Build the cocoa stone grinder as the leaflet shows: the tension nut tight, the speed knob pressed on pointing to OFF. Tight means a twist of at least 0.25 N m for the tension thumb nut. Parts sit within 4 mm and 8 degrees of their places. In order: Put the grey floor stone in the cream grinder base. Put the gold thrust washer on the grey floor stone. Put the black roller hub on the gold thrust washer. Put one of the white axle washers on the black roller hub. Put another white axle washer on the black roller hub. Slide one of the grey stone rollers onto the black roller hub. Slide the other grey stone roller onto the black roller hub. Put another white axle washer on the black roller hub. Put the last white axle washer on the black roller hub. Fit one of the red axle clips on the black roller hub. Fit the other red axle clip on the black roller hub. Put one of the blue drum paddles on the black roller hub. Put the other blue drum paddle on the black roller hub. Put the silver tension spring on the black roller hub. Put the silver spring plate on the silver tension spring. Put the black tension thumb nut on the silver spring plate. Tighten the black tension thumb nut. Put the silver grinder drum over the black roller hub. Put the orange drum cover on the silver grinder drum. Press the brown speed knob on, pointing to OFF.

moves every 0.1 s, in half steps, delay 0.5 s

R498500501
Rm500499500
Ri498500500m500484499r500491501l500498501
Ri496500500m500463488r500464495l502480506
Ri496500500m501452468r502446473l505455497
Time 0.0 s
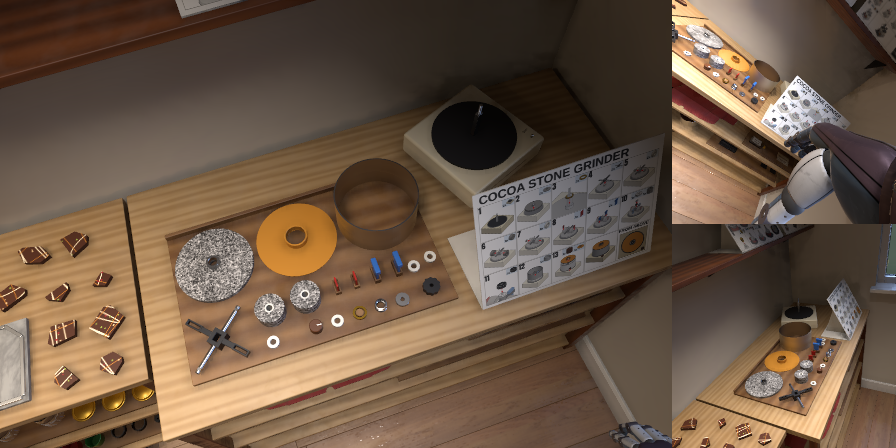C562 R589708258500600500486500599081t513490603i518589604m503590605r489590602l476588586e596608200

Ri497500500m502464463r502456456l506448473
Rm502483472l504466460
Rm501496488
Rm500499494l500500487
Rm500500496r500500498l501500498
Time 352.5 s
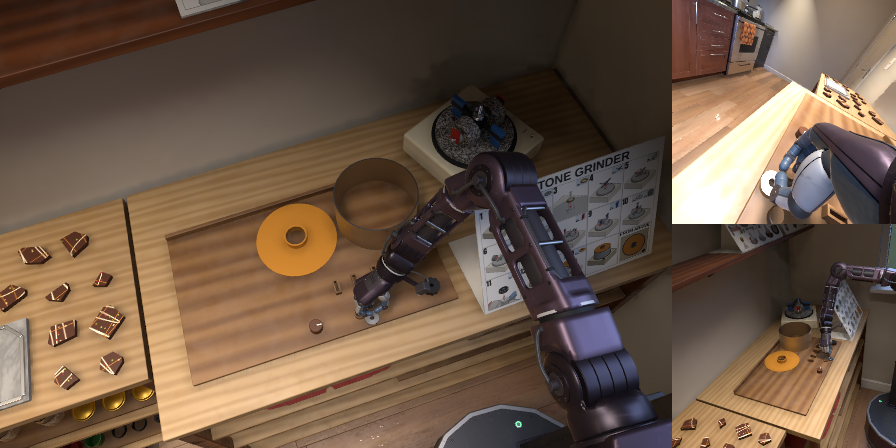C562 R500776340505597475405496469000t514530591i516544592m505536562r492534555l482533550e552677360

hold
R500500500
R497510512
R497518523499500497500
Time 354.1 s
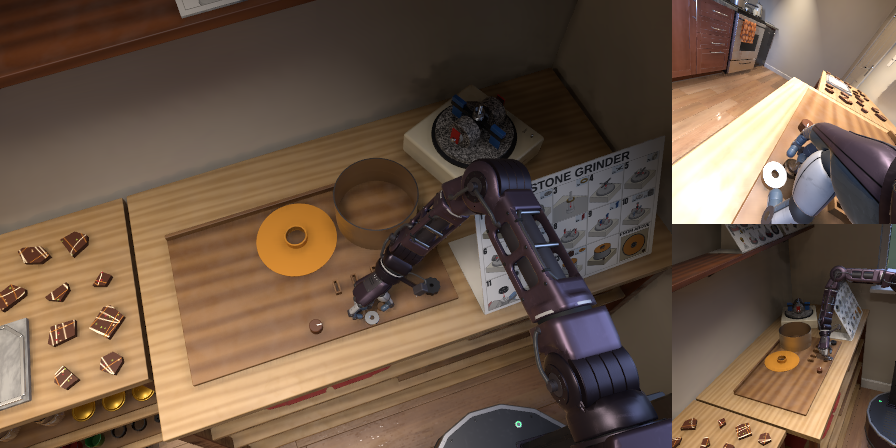C562 R500782341506597475405497469027t513512591i513567592m505536562r492534555l482533550e551681360

R502508496m500501501
R504510495t499500500
hold
hold
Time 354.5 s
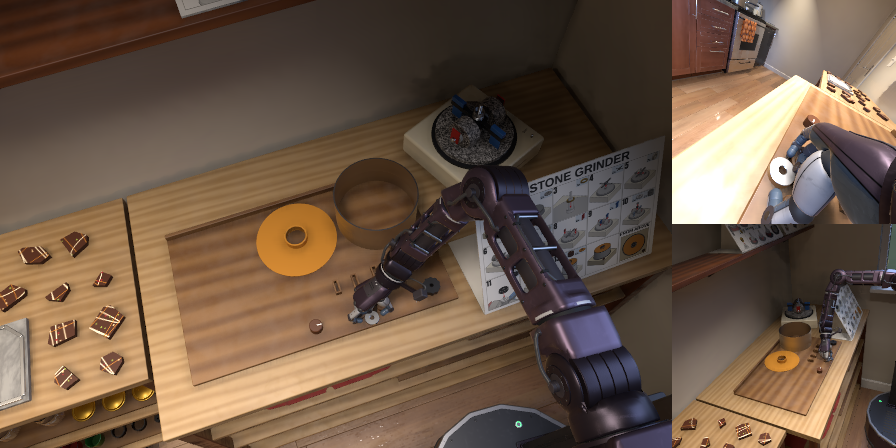C562 R500785340504597475405496469027t513512591i513567592m505536562r492534555l482533550e551686360

hold
Rt500505500i500495500
hold
R502508494i500495500
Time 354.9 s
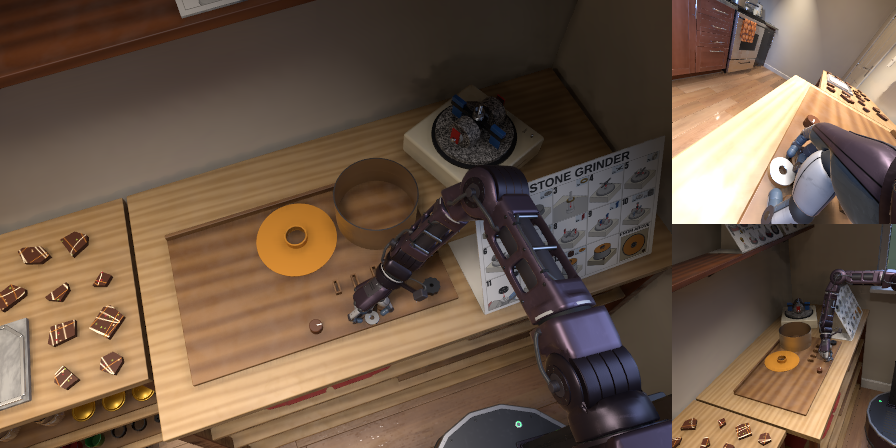C562 R500785340504597475405496469027t513512591i513567592m505536562r492534555l482533550e551686360

R502504494i500495500
R502492494i501495500
R502476496t500498500i501495500
R501460498t500496500i501495500
R502454496500500500500t500496500i501495500
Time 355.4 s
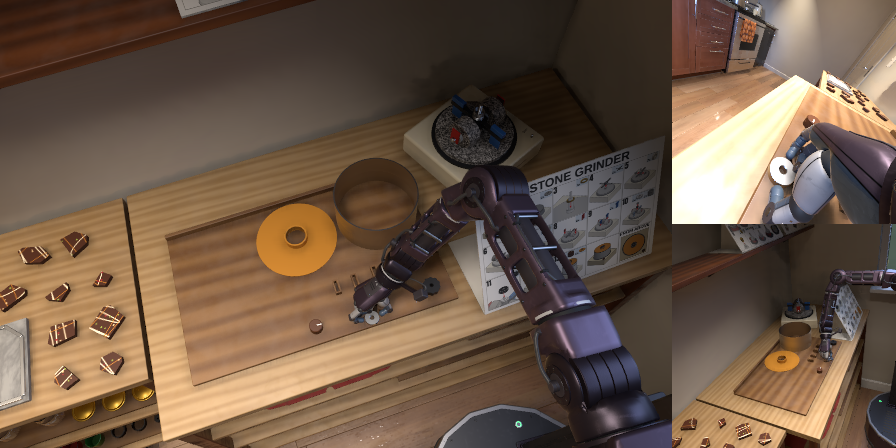C562 R500785340504597475405496469021t513516591i513563592m505536562r492534555l482533550e551686360

R503462497i500495500
R503480497i500495500
Ri500495500
Ri501495500
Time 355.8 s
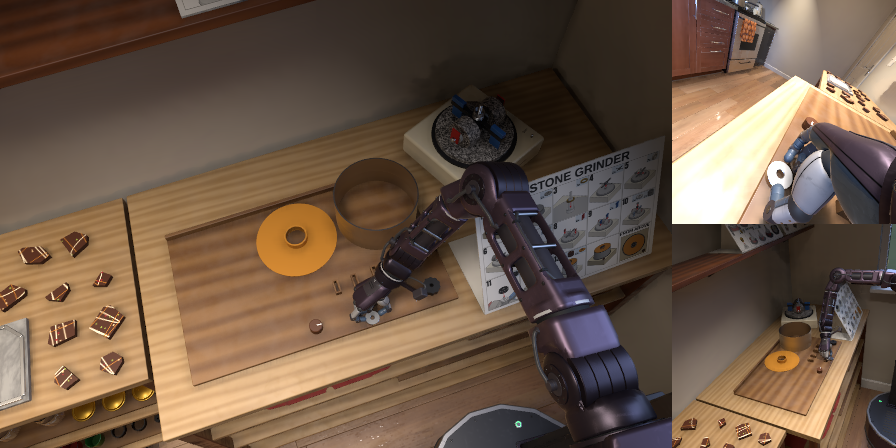C562 R500782340505597475405497469018t513516591i514558592m505537563r492534555l482533550e551684360

Ri501495500
Ri501495500
Ri500495499
Rt500502500i500498499
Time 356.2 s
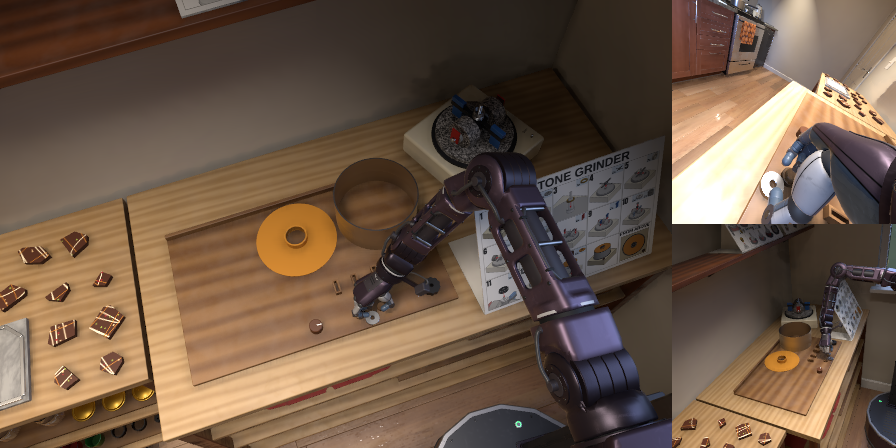C562 R500776339505597475405497469019t513513591i515553592m505537563r492534555l482533550e552677360

Rt500506499i500496497m500500498r500500499l500500499
Rt500505500i500498500m500500499r500499500l501500500
Rt501505500r500500501
Rt501505500m500500501r500500501
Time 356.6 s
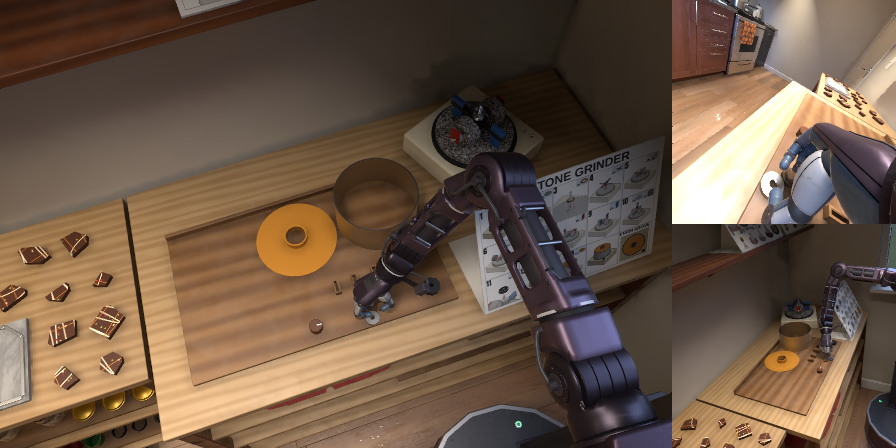C562 R500776339505597475405497469016t513513591i516546592m505537563r492534555l482533550e552677360

Rt501505500i500499500
Rt501506499i500503500
R499490497t499492501i498520500
R499480497t499489500
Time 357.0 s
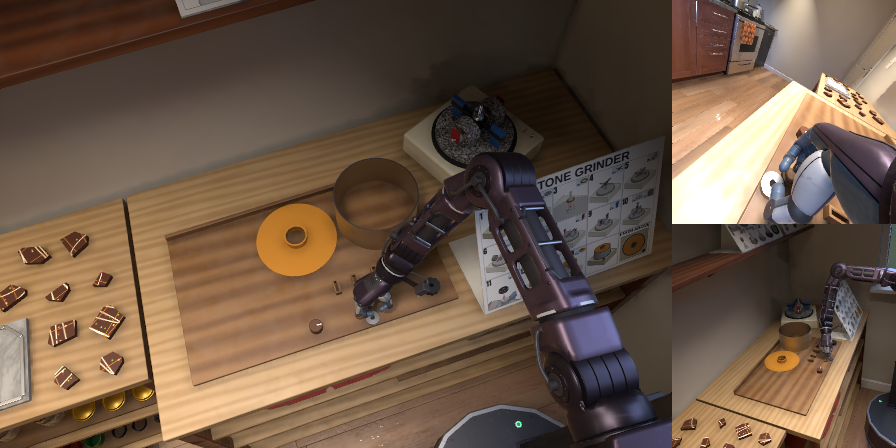C562 R500776339505597475405497469009t513518590i516543591m505537561r492534555l482533550e552677360

R499480497i498519499
Rt499495499
hold
hold
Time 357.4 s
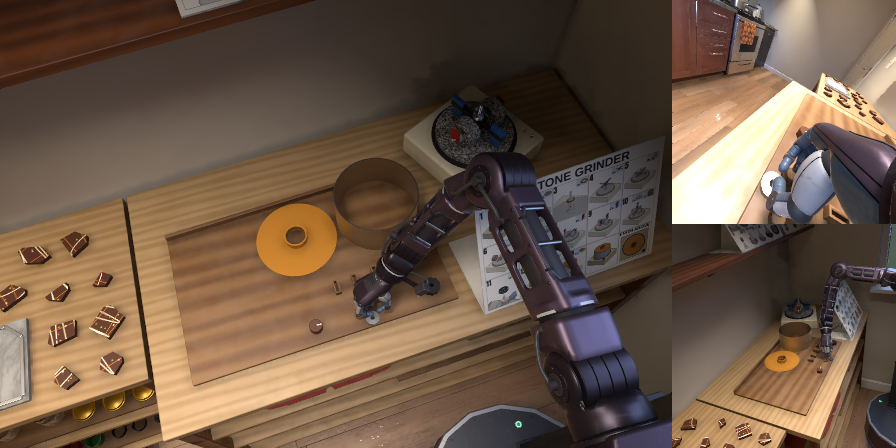C562 R500776339505597475405497469004t515524590i516544592m505537562r492534556l483533550e552677360

hold
R500508515
R499518528
R499516522
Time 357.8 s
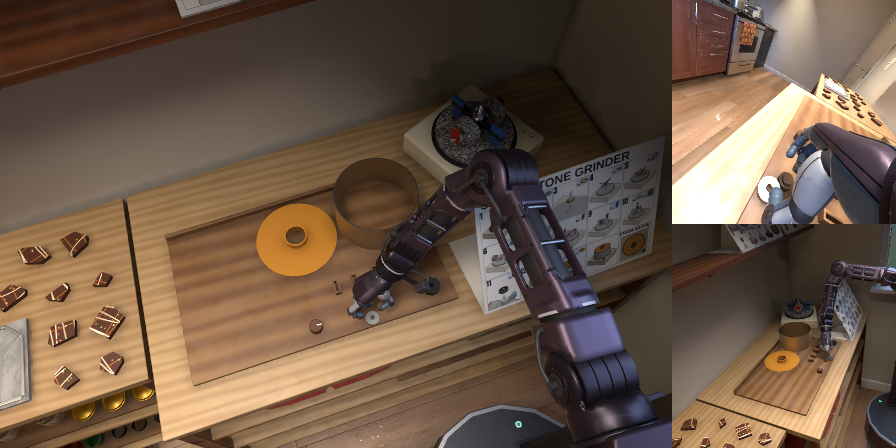C562 R500773339505597475405497469026t513513590i514566591m505537562r492534556l483533550e552674359

hold
hold
hold
hold
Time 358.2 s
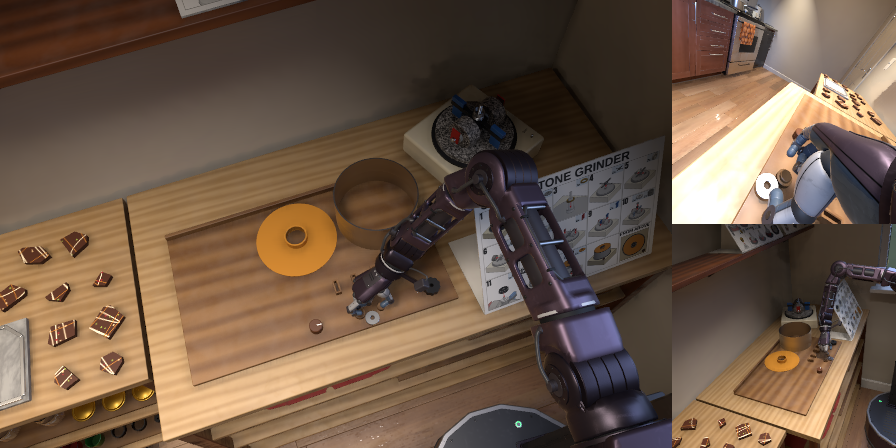C562 R500774341505597475405497469027t513513590i514567591m505537562r492534556l483533550e552675359

R500524485
R503548473
R504552476
R504538486
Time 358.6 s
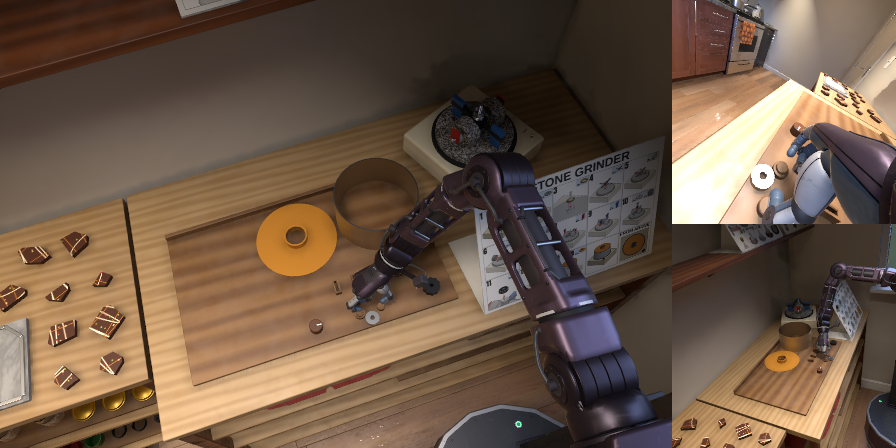C562 R500776343505597475405497469027t513513590i514567591m505537562r492534556l483533550e551677359

R502520494
hold
hold
R501508498
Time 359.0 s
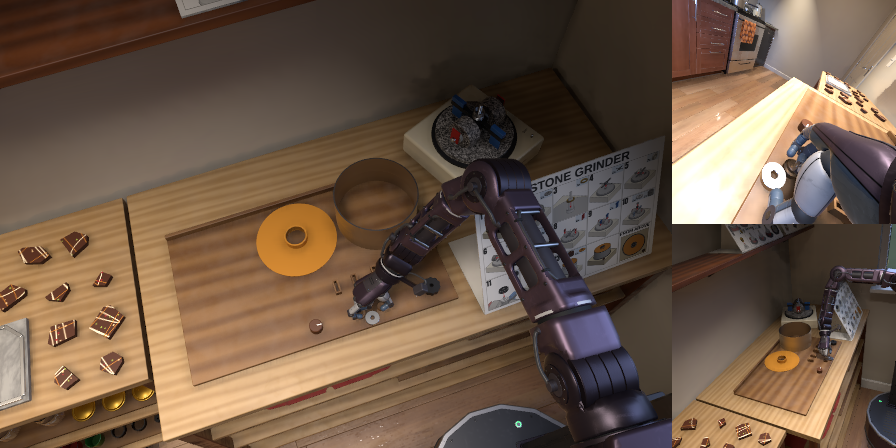C562 R500782340505597475405497469027t513513590i514567591m505537562r492534556l483533550e551681360

R501512498
Rt501499500
hold
Rm500500501
